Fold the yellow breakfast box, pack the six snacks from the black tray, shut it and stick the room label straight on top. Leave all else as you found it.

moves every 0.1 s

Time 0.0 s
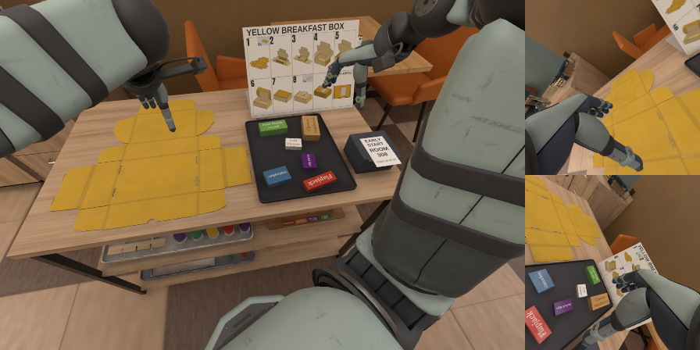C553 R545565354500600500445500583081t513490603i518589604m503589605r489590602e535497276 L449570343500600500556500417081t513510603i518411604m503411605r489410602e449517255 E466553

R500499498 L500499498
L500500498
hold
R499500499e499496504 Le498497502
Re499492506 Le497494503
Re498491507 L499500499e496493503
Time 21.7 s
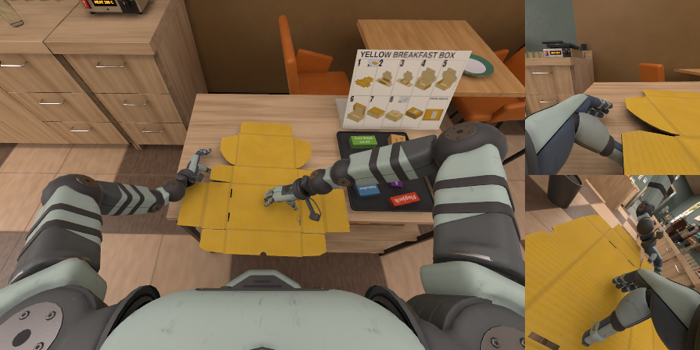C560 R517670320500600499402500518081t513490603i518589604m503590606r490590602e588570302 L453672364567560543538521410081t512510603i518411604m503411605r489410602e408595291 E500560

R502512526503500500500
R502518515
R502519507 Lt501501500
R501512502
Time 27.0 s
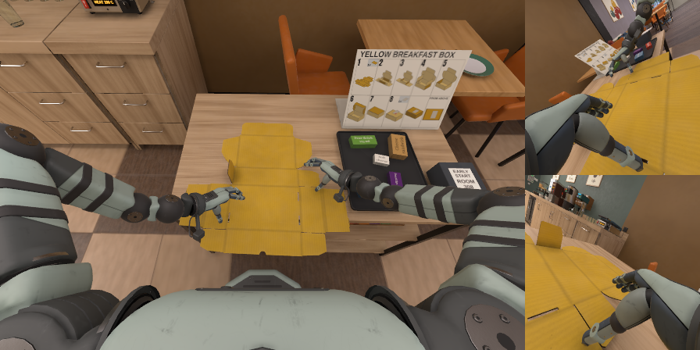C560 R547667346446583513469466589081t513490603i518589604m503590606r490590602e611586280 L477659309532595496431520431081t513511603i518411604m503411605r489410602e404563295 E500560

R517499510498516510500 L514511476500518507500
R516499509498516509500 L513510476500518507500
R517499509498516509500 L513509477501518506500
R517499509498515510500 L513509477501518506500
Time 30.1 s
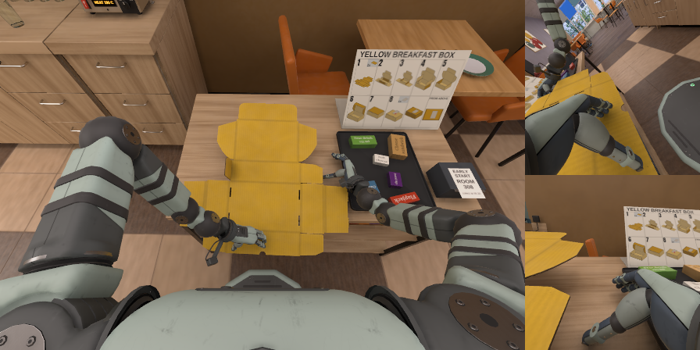C560 R566672360436560548545479587081t513490603i518589604m503590606r490590602e608600275 L490680286502599486401500486081t513511603i518411604m503411605r490410602e434573308 E500560

R477499501
R479498500 L499499499r499500500
R486499500 L499493498
L499486497e496488500
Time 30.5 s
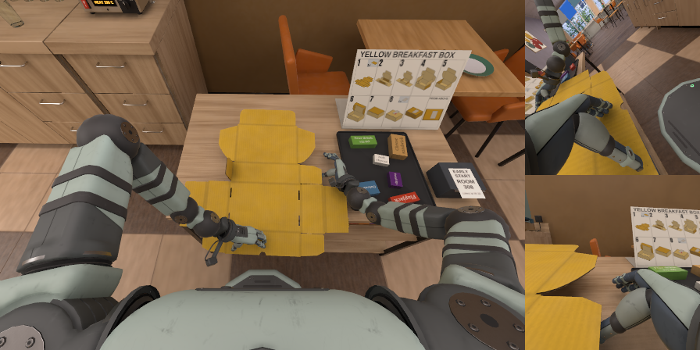C560 R558672360437561548545479587081t513490603i518589604m503590606r490590602e606601277 L490677285502599486401500487081t513510603i518411604m503411605r490409602e434571308 E500560

L499480500e494482499
L499478508501500500500
L499485526503501500500
L499494543504501501500
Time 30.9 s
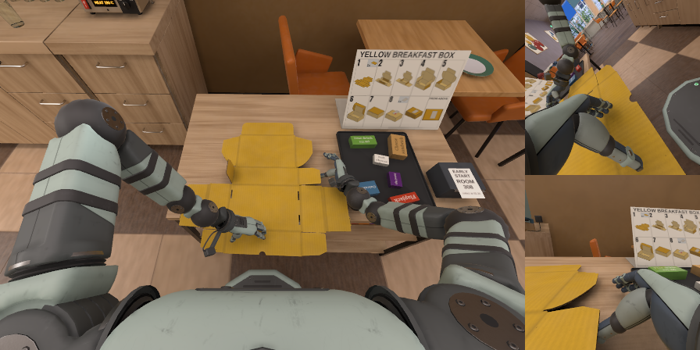C560 R558672360437560548545479587081t512490603i518589604m503590606r490590602e605602278 L489671294501599489401500487081t513510603i518411604m503411605r489410602e432563308 E500560

L500497551505501501500
L501497550505501500500
R499498499 L500496550505501500500
Rt501499500 L499497547505501501500
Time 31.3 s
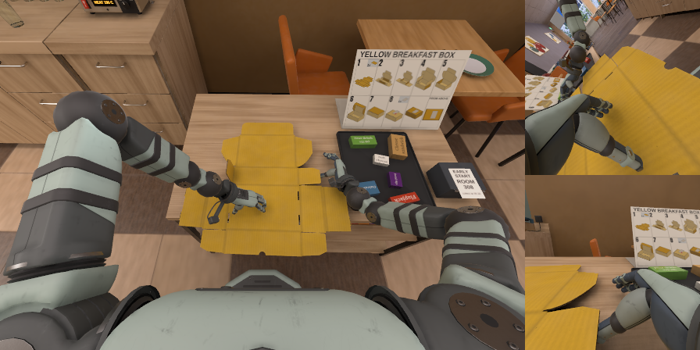C560 R557672360436560548545479587081t512490603i518589604m503590606r490590602e605602277 L490669316501600496401500489081t513510603i518411604m503411605r489410602e434559308 E500560

L499504538504501501500
L500511527503501500500
L500516516
L499517508
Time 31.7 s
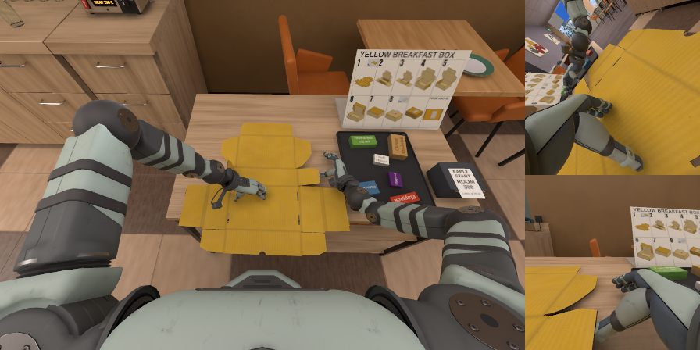C560 R558672360436560548545479587081t513489603i518589604m503590606r490590602e605602277 L490674327501600500400501490081t513510603i518411604m504411605r489410602e437564309 E500560

L499512502
Rt501501500 Lm499499501
hold
Lm498499502
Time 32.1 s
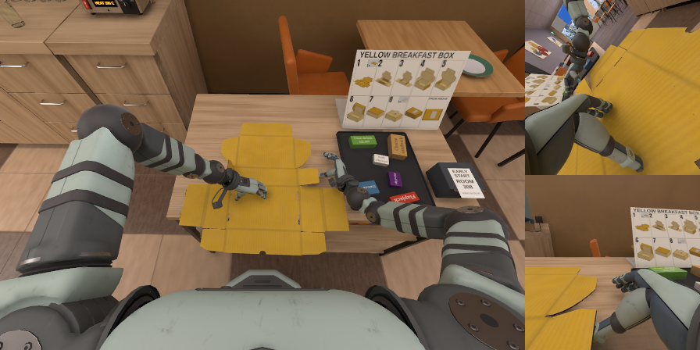C560 R558672361436560548545479587081t513491603i518589604m503590606r490590602e605602278 L490675328503600501400503490081t513511603i518411604m505411604r489410602e437567310 E500560

Rt501499499
Rt501498499 Lm497498502
L497508499
R500500501t501499500 Lm496497501
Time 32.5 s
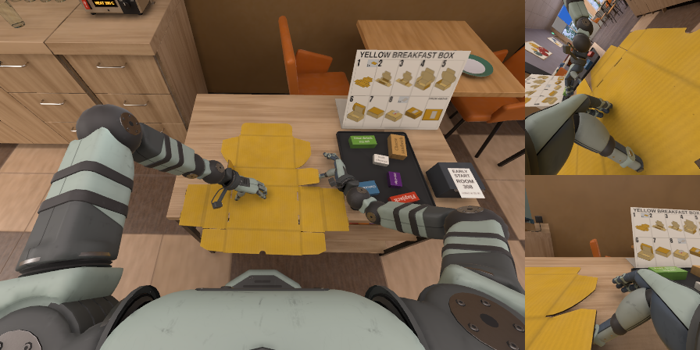C560 R558672361436560548545479587081t513490603i518589604m503590606r490590602e605602278 L490675328503600501400503491081t513511603i518411604m505412605r489410602e437567310 E500560

Rt501500500 Lm496497501
Rt501502500 Lt500499500
hold
Rt501503501 Lm496496501
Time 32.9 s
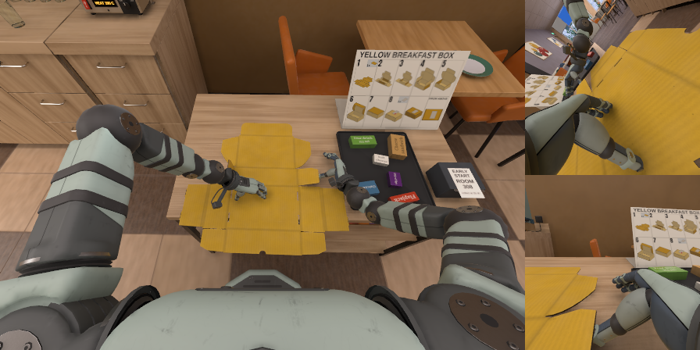C560 R558672361436560548545479587081t513492603i518589604m503590606r490590602e605602278 L490675328503600501400503491081t513511603i518411604m504411605r489410602e437567310 E500560

Rt501503501
Rt501503501 Lm495496502
R495498502t501501500
R488494505500499500500 Lt499499500
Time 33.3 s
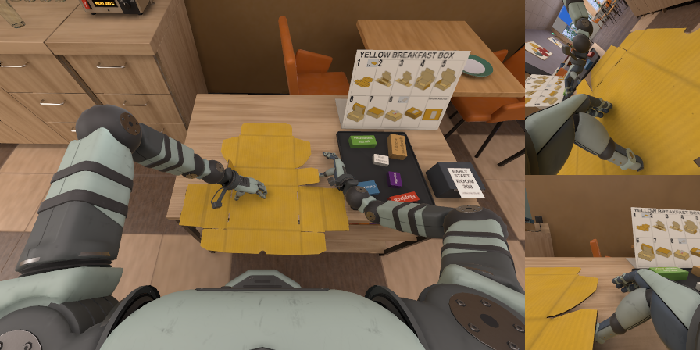C560 R556672362436560548545479587081t513494604i518589604m503590606r490590602e605602279 L490675329503600501400503491081t513511603i518411604m503409606r489410602e437567310 E500560

R482487504501500497500
R480478501502502492500e502493503 Lm496499500
R478473500503503488500
R478474499503504485500 Lt500498500m496500500
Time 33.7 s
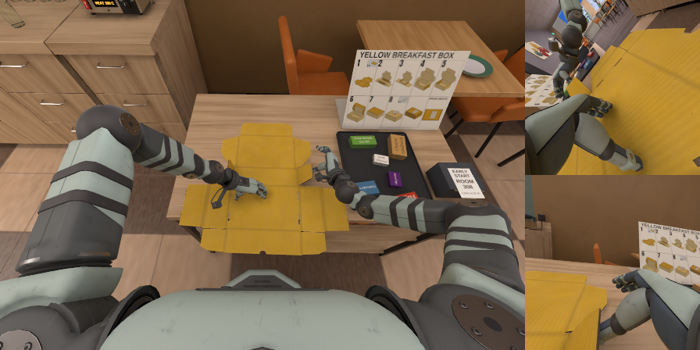C560 R548662362446567552544469584081t512494603i518589604m503590606r490590602e605599281 L490675329503600501400503491081t512511603i518411604m503408605r489410602e437567310 E500560

R474479500503505483500 Lm497500500
R468487501501505483500t502500500 Lt500496501m497501501
R465499501499505486500
R465510502498504491500t503500500e468515517 Lt500494501
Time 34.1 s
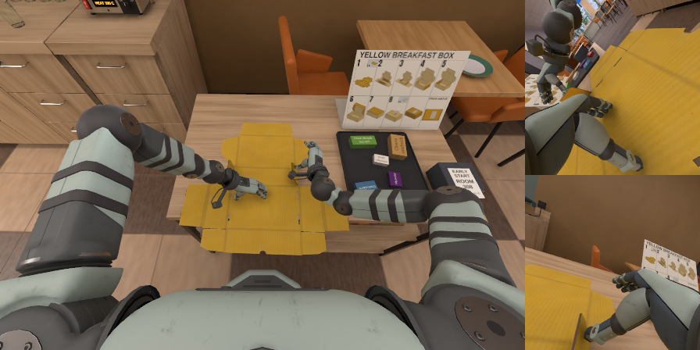C560 R535659363467576556542459581081t513494603i518589604m503590606r490590602e597599288 L490675328503600500400503491081t513511603i518411604m503408605r489410602e437567310 E500560

R470520502e470519510 Lt501493502m497502501
R477524502e473519505
R487520500500500499500 Lt501495501m498503501
R495509500t501500500 Lm498504502
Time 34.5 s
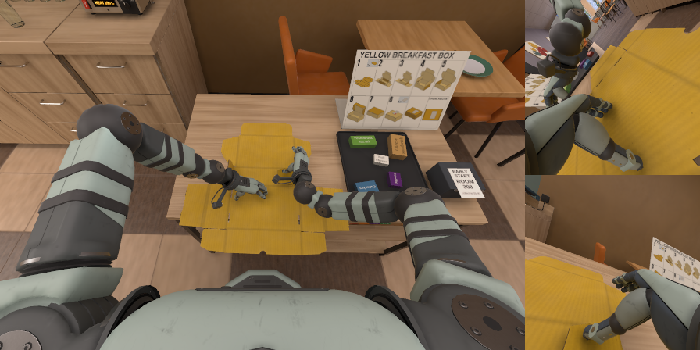C560 R527668363469577555541459581081t515494603i518589604m503590606r490590602e586607291 L490675328502600500400502491081t513510603i518411604m503408604r489410602e438567310 E500560

R505493500500500500500 Lt500496501
R515477500500500501500t499500500 Lt500496500m498505502
R524473499501499503500
R532481499501498506500t498498500 Lm498506502
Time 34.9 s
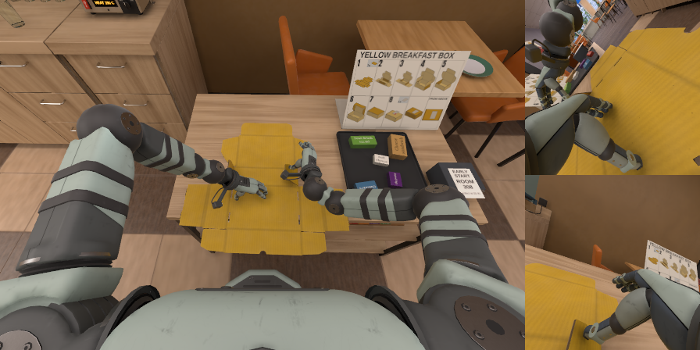C560 R534659363466576555542459581081t514494603i518589604m503590606r490590602e593601290 L490675328502600500400502491081t513509602i518411604m503408605r489410602e438567310 E500560

R537493500501496510500t498496500
R537502500501494515500t499496500e530493477
R528498495500494508500t499497500e524492480 Lm498506502
R513484490500494494500 Lm498506502
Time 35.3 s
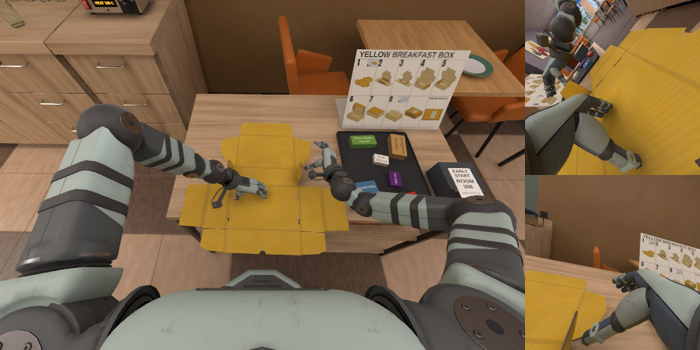C560 R547657361453571553540464584081t513489603i518589604m503590606r490590602e605597281 L490675328502600500400502491081t513508602i518411604m503409605r489410602e437567310 E500560

R501476485502494486500 Lm498506502
R496477480504493483500 Lm498506502
R493486470506491486500
R490497458509490490500
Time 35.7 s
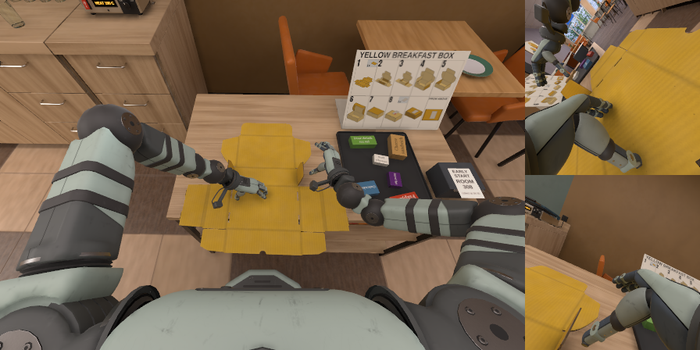C560 R545649350463576553520451585081t513489603i518589604m503590606r490590602e611591278 L491675329502600500400502491081t513508602i518411604m503410605r489410602e437567310 E500560

R489504449510489492500e502519485
R489505447511489493500e502522482 Lm498507502
R489506447511489493500e500523481
R488507447511489494500e501524475
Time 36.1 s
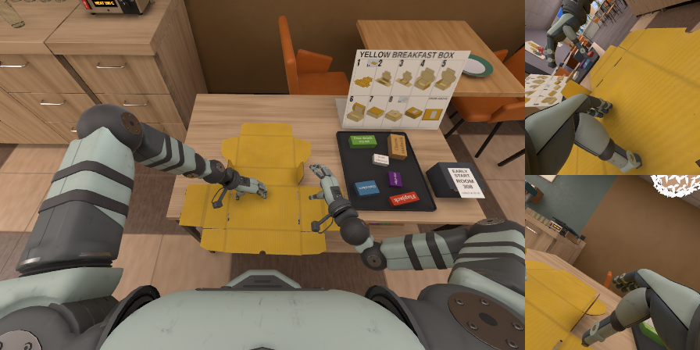C560 R541651328462571559501437577081t513489603i518589604m503590606r490590602e612599271 L491675329502600501400502491081t513508602i518411604m503410605r489410602e437567310 E500560

R488507447511489494500e503524467
R489506447512489493500e503521464
R488506449512489493500e503516464
R487507450511489494500e502513465 Lm499507503
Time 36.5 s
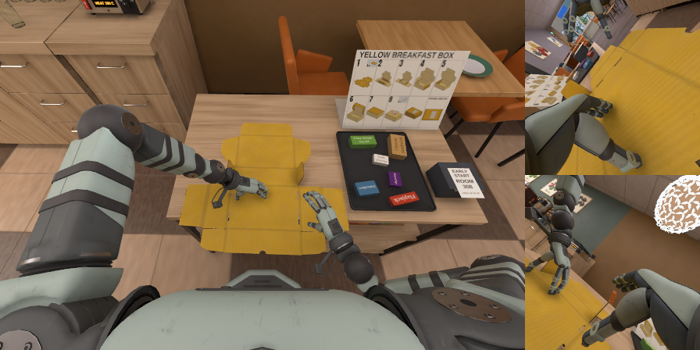C560 R536653305459565564482425564081t513489603i518589604m503590606r490590602e613608256 L490675329502600501400502491081t513508602i518411604m503410605r489410602e437567310 E500560

R485510451511489496500e498514469
R481513453512488498500e493517473 Lm499508503
R476517458513488501500e486523477 Lt499498501
R472521463513488503500e479528479 Lm499507502
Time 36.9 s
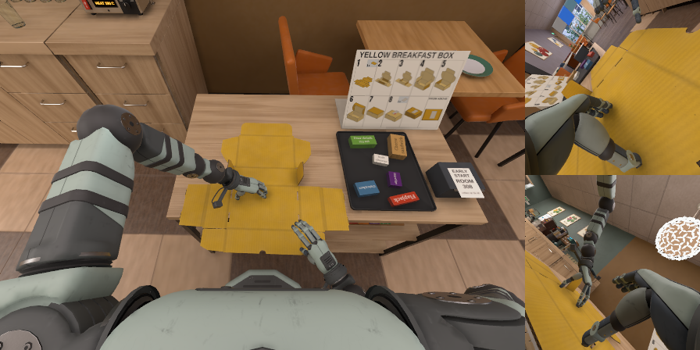C560 R528658288450555567471417547081t513489603i518589604m503590606r490590602e610616244 L491675329503600501400503491081t513508603i518411604m503410606r489410602e437567310 E500560

R472525470511490504500e473529483
R476529477509491504500e471527483
R485531489506494503500e473522484
R494532500e476518487 Lm498507501
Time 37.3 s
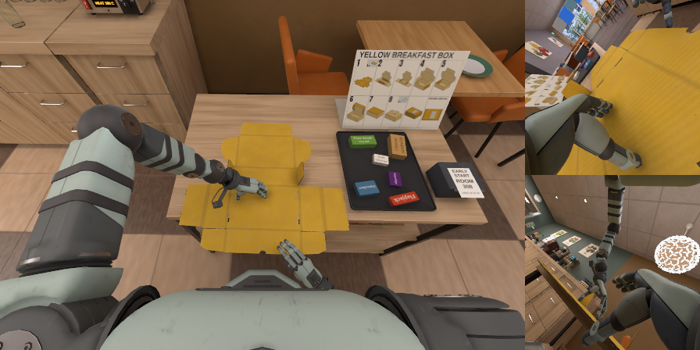C560 R518670278439542567471409531081t513489603i518589604m503590606r490590602e598627236 L491675329503600501401503490081t513508603i518411604m503411606r489410602e437567310 E500560

R499523505e484511492
R501510503e494504496 Lm499506501
Lm499506501
hold
hold
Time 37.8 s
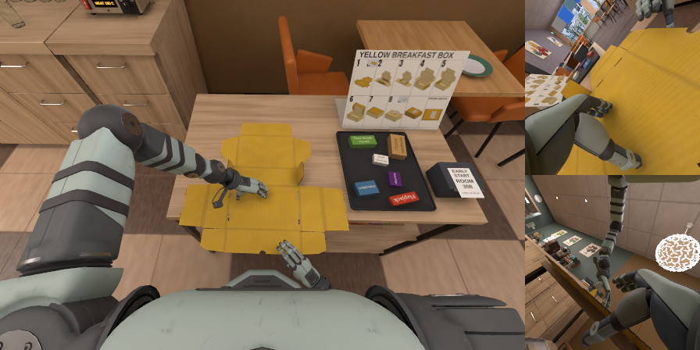C560 R518676279438542567471409531081t513489603i518589604m503590606r490590602e594630234 L491675329503600500400503490081t513508603i518411604m503411605r489410602e437567310 E500560

Lt500498500
R499500500
Lm499506502
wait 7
Lm499506503
hold
hold
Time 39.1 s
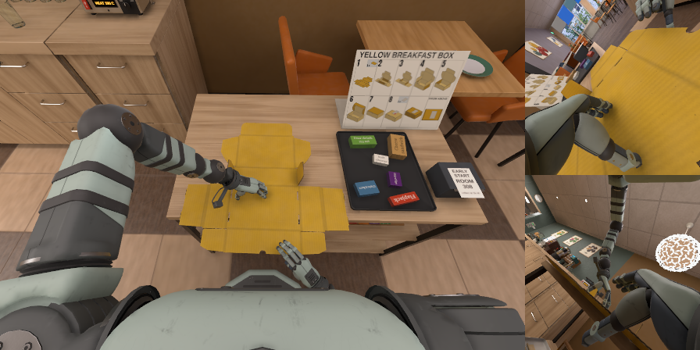C560 R518676279439542567471409531081t513489603i518589604m503590606r490590602e594630234 L491675329503600501400503491081t513508603i518411604m503410605r489410602e437567310 E500560

hold
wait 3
Lm499507501
hold
hold
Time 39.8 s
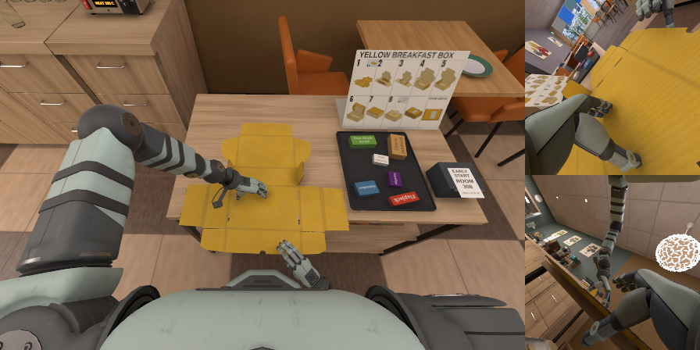C560 R518676279439542567471409531081t513489603i518589604m503590606r490590602e594630234 L491675329503600501400503490081t513508603i518411604m503410605r489410602e437567310 E500560

hold
hold
R500499511
R500497520
R500488517
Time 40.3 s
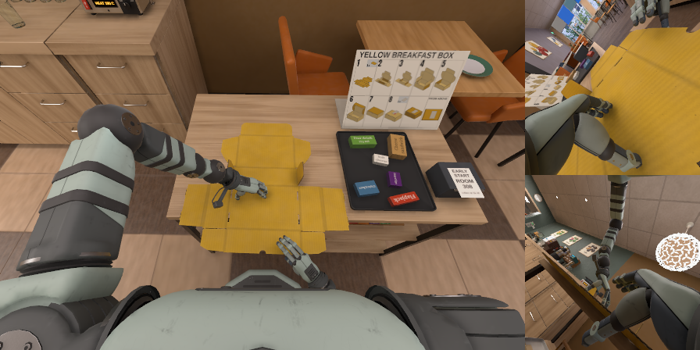C560 R518675283439542567471409531081t513489603i518589604m503590606r490590602e595630237 L491675329502600501400503490081t513508603i518411604m503410605r489410602e437567310 E500560

R499478511
R499473508
R499472507 Lm498506502
R499472510e516487508
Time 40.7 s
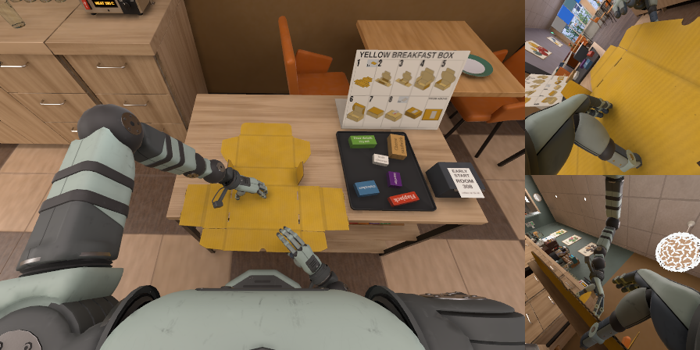C560 R518665287439543566471410531081t514486602i518589604m503590606r490590602e601625242 L491675329502600501400503490081t513508603i518411604m503410605r489410602e437567310 E500560

R499473514t499505502e515486508 Lm499506502
R498477517497498497500
R497483518494496493500t499507503
R495487518491495490500t498507502 Lm500506502
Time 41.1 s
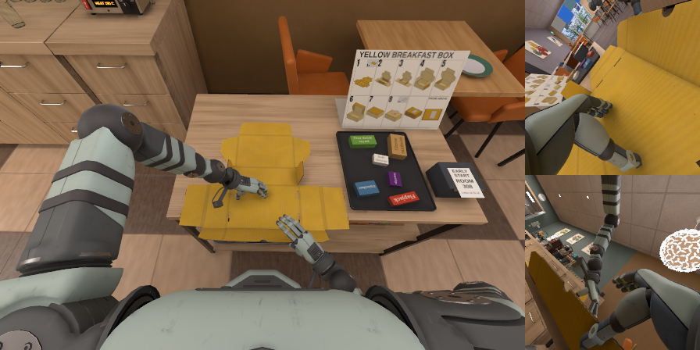C560 R518656293439549563466413535081t514486602i518589604m503590606r490590602e608617247 L491675329502600501400502490081t513508603i518411604m503410605r489410602e437567310 E500560

R494490518488495488500t498508503
R493492518488494487500
R493494518488493487500t499508503
R493497518488494486500
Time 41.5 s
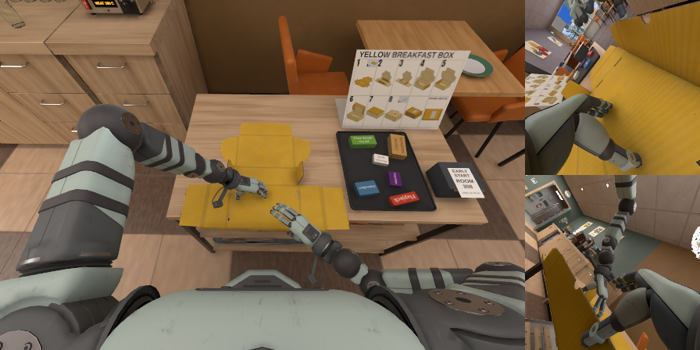C560 R516654299445567549450426544081t513488603i518589604m503590606r490590602e614608254 L491675329502600501401502490081t513508603i518411604m503410605r489410602e437567310 E500560

R493499519489494486500 Lm500506502
R493501519489494486500t498508502 Lt499498500
R493503521489495485500t497508502
R494505522490496486500e493491525
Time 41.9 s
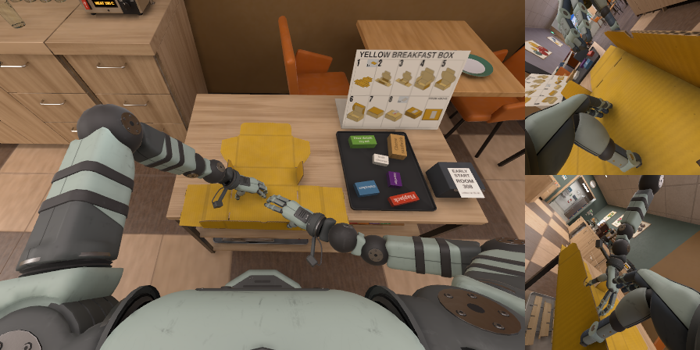C560 R513656306459587529430450551081t515489603i518589604m503590606r490590602e614601264 L491675329502600501401503490081t513508603i518411604m503410605r489410602e437567310 E500560

R495506522492496489500t496508502
R498507521496498494500t495508502
R500506517
R500499501501500500500
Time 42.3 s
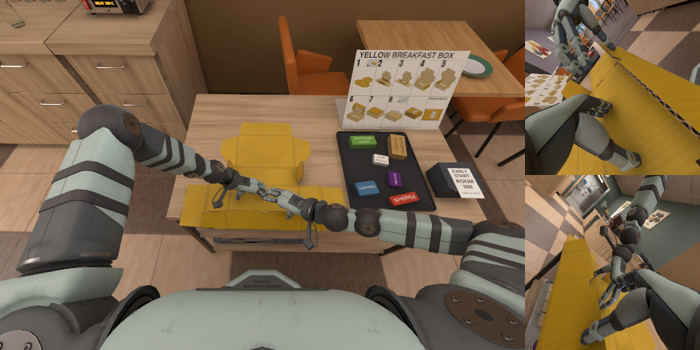C560 R513659313468592521424461552081t515490603i518589604m503590606r490590602e612600271 L491675329502600501401503490081t513507603i518411604m503410605r489410602e437567310 E500560

R500492487502501502500t494507502
R501491482505502507500 Lm501507502
R502493483508503511500t495504501
R504495484510504513500t497503500
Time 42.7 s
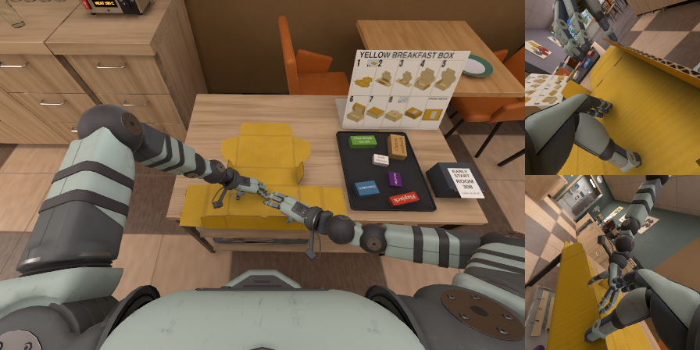C560 R514655307461587529429451551081t511494604i518589604m503590606r490590602e615601264 L491675329502600501401503490081t513507603i518411604m503410605r489410602e437567310 E500560

R504497484510504513500t498501500
R504499485510505513500t499500500
R505501485511505513500t499499500
R505502485511505512500t500498499 Lt498498501m500508502
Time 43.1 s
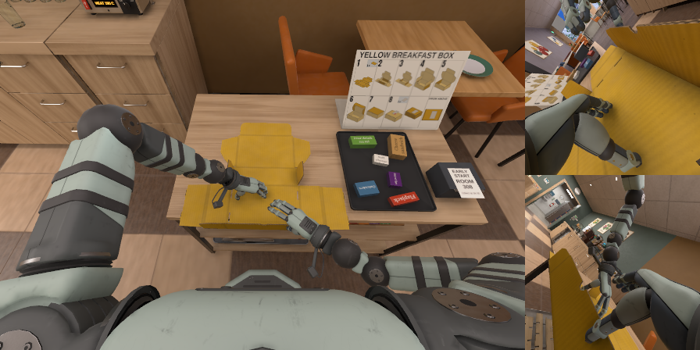C560 R515654301448575542442433548081t510494604i518589604m503590606r490590602e615606256 L491675329503600501401503490081t513507603i518411604m503410605r489410602e437567310 E500560

R504503486510505511500t500498499
R502502492506503507500t501497499
R500500497t499498499 Lt498498500
Re500502496
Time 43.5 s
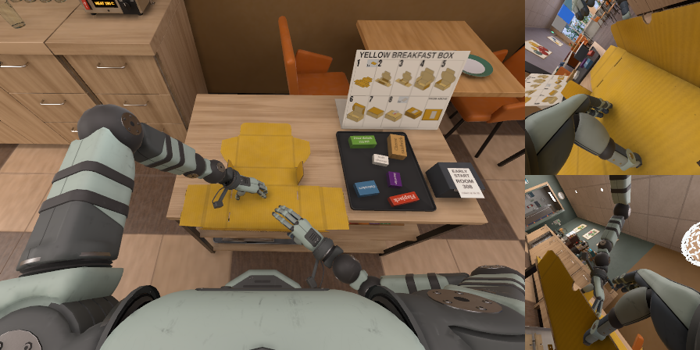C560 R517654297442562553454421542081t512491603i518589604m503590606r490590602e613611252 L491675329502600501401503490081t513508603i518411604m503410605r489410602e437567310 E500560

R499500500500500500500t498499500
Rt499499500
hold
Rt501500500
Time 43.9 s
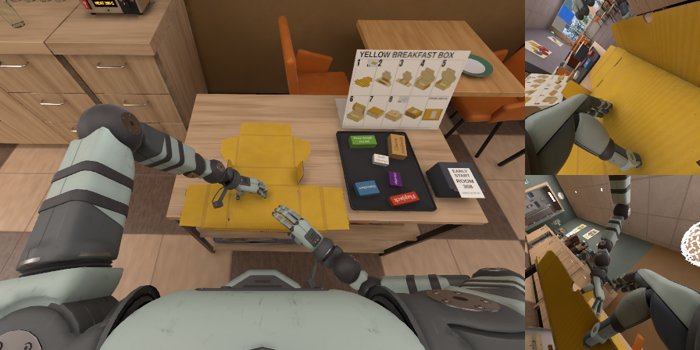C560 R517654297442562553455421542081t511489603i518589604m503590606r490590602e613611251 L491675329503600501401503490081t513508603i518411604m503410605r489410602e437567310 E500560

R501501500499500499500
R509504502496498494500t502500500
R518507504492495489500
R523508505490494486500
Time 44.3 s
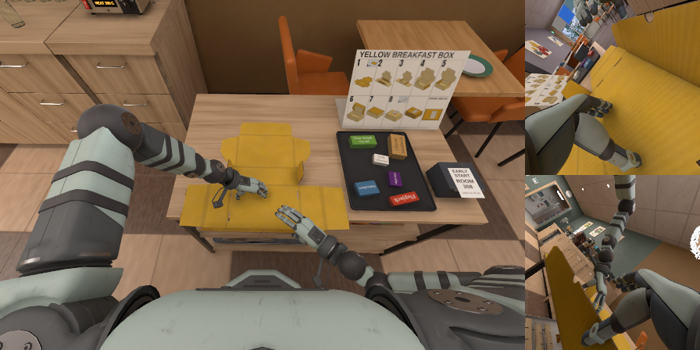C560 R521656298446570547447428545081t513489603i518589604m503590606r490590602e617605252 L491675329503600501401503490081t513508603i518411604m503410605r489410602e437567310 E500560

R524508504489494486500
R523508503489494486500 Lm501507501
R523508503489493486500t499501500
R522508504489493486500
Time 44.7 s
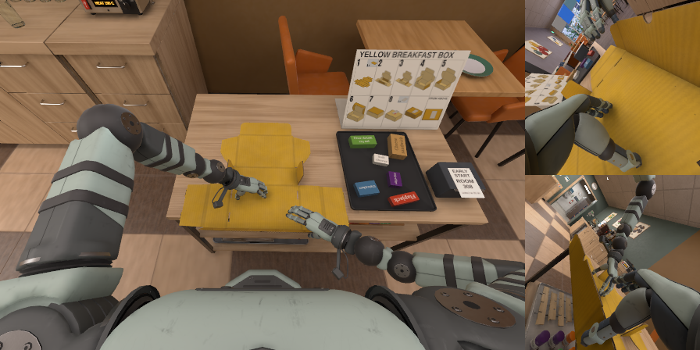C560 R532660299459586530429449549081t514489603i518589604m503590606r490590602e623592252 L491675329502600501401502490081t513508603i518411604m503410605r489410602e437567310 E500560

R521507506490494486500t498501500
R513500516493493490500
R503494528496493495500
R490492533498492499500t498501500 Lm501508502
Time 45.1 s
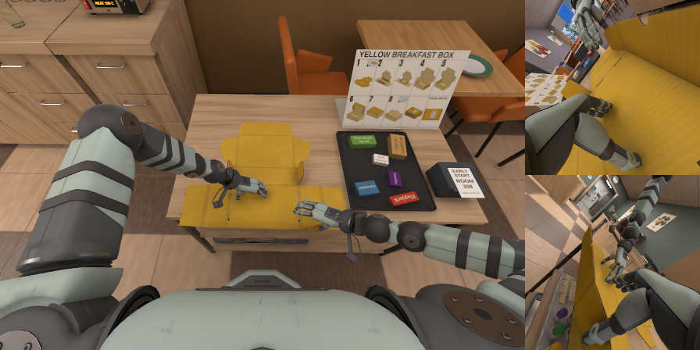C560 R538661305470594517418465546081t513490603i518589604m503590606r490590602e623586256 L491675329502600501401502490081t513508603i518411604m503410605r489410602e437567310 E500560

R480493532500492500500e488511527
R470494523500491500500t499502501e484514529
R462495512500491500500t499503501 Lm500507503
R460496500500492500500
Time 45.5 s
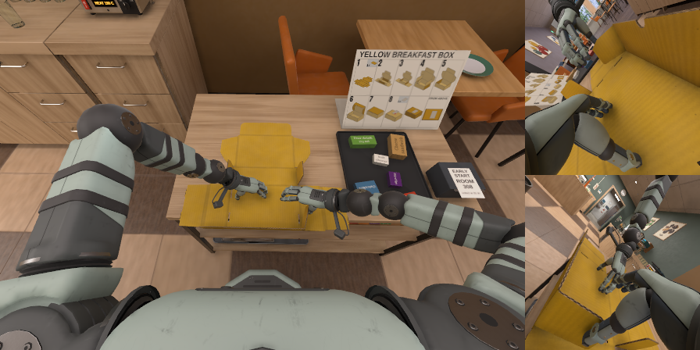C560 R526659315468594513413465535081t512490603i518589604m503590606r490590602e617591268 L491675329502600501401502490081t513508603i518411604m504410605r489410602e437567310 E500560

R462497490500492500500
R466500480500494500500
R471504474500496500500t501502500
R478509473t501502500e492517499
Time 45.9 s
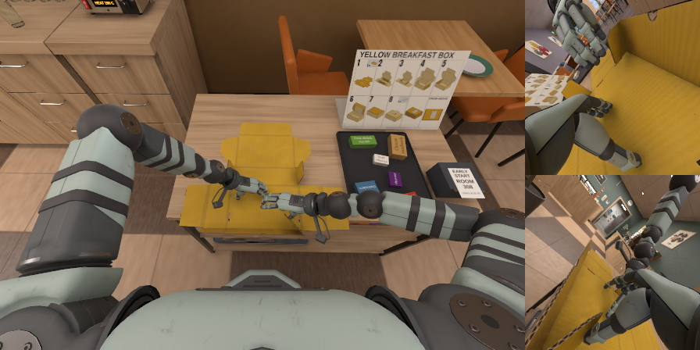C560 R512659307467594510410466527081t511492603i518589604m503590606r490590602e611596275 L491675329503600501401503490081t513508603i518411604m503410605r489410602e437567310 E500560

R485511476
R492508485t502502500
R499502497
R509491510
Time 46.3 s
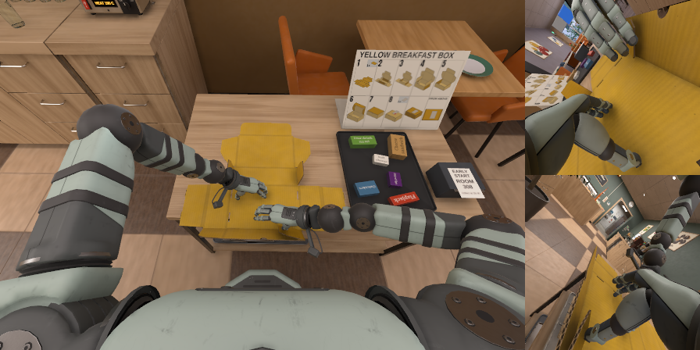C560 R508662301467594510410466527081t512494603i518589604m503590606r490590602e610600273 L491675329503600501401503490081t513508603i518411604m503410606r489410602e437567310 E500560

R519483519t502500500
R528481519500503500500
R533485513500506500500t500497500 Lm500508501
R536490504500508500500t499496500
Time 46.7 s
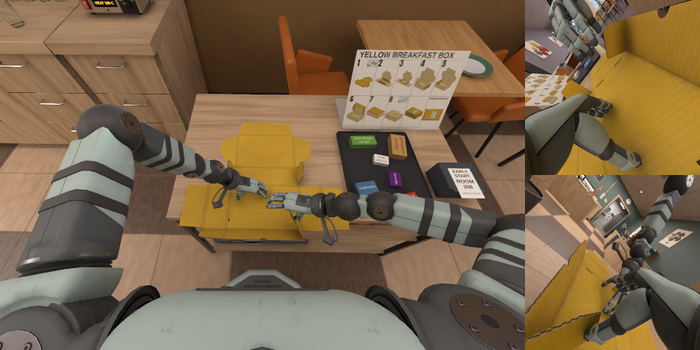C560 R519655308467594511411466531081t513493603i518589604m503590606r490590602e616591269 L491675329503600501401503490081t513508603i518411604m503410605r489410602e437567310 E500560

R538495498500507501500
R543502498502501505500
R548507500504496509500
R552509500505494513500
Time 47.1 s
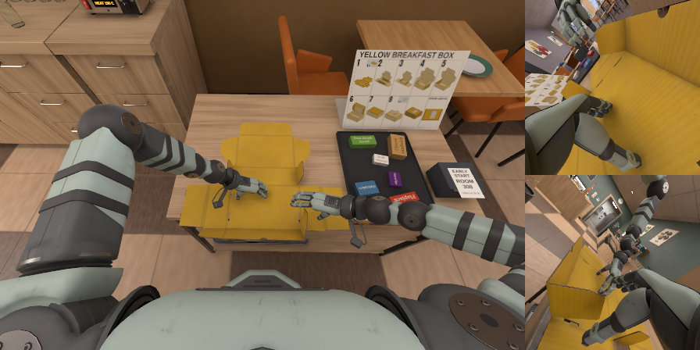C560 R535654308463592514414460533081t513490603i518589604m503590606r490590602e624584257 L491675329502600501401502490081t513508603i518411604m503410605r489410602e437567310 E500560

R553509499505494515500
R549511498505496516500
R543512497505498517500e498514495 Lm501507502
R540513496505498518500e494526498
